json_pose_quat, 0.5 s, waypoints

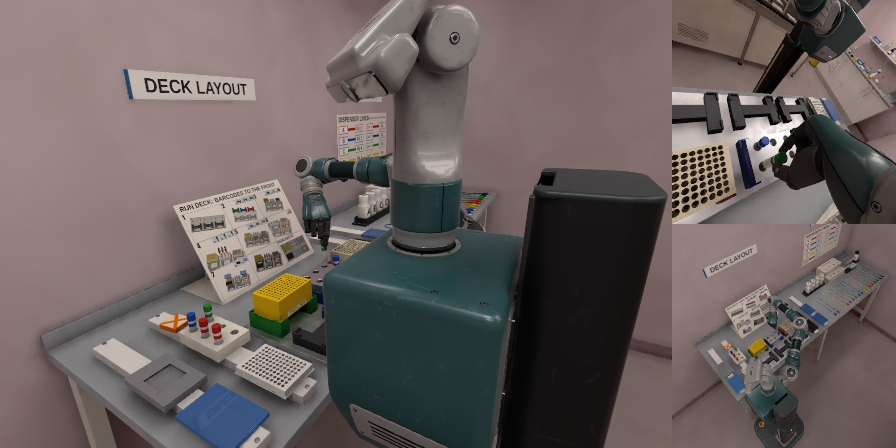R 477 -409 138, -2 0 -100, -70 71 1, 5, tips 16 33 124, 16 61 125, 7 44 64, -10 43 57, -21 41 52. Base. Camera -66 356 489, 52 -80 -30, -84 -54 -4
{"arm": {"position": [0.477, -0.409, 0.138], "rotation": [0.007, 0.380, -0.925, -0.003], "gripper": 0.005, "thumb": [0.016, 0.033, 0.124], "index": [0.016, 0.061, 0.125], "middle": [0.007, 0.044, 0.064], "ring": [-0.010, 0.043, 0.057], "little": [-0.021, 0.041, 0.052]}, "base": [0.000, 0.000, 0.000]}

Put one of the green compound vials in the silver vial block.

{"arm": {"position": [0.477, -0.409, 0.121], "gripper": 0.000, "thumb": [0.016, 0.039, 0.122], "index": [0.017, 0.054, 0.123]}}
